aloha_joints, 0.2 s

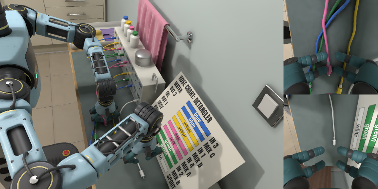R joints 75 82 -76 111 88 -90 29, 417 -384 910, 0 0 -100, 100 0 0, 24, tips 19 -20 109, 19 20 109, -19 20 109, -19 -20 109. L joints 75 -6 -99 82 77 -89 -90, 359 -90 796, -1 14 -99, 100 0 -1, 14, tips 19 15 109, 19 -15 109, -19 -15 109, -19 15 109. Torso joints 653. Base. Camera 224 -723 1590, 31 65 -69, 93 -34 10
[1.317, -0.102, -1.723, 1.429, 1.340, -1.552, -1.578, 0.12, 0.019, 0.015, 0.109, 0.019, -0.015, 0.109, -0.019, -0.015, 0.109, -0.019, 0.015, 0.109, 1.315, 1.435, -1.325, 1.945, 1.532, -1.574, 0.506, 0.22, 0.019, -0.020, 0.109, 0.019, 0.020, 0.109, -0.019, 0.020, 0.109, -0.019, -0.020, 0.109, 0.653, 0.000, 0.000, 0.000]

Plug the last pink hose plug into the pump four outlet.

[1.319, -0.102, -1.722, 1.433, 1.341, -1.555, -1.576, 0.17, 0.019, 0.019, 0.109, 0.019, -0.019, 0.109, -0.019, -0.019, 0.109, -0.019, 0.019, 0.109, 1.315, 1.435, -1.325, 1.945, 1.532, -1.574, 0.506, 0.22, 0.019, -0.020, 0.109, 0.019, 0.021, 0.109, -0.019, 0.021, 0.109, -0.019, -0.021, 0.109, 0.653, 0.000, 0.000, 0.000]
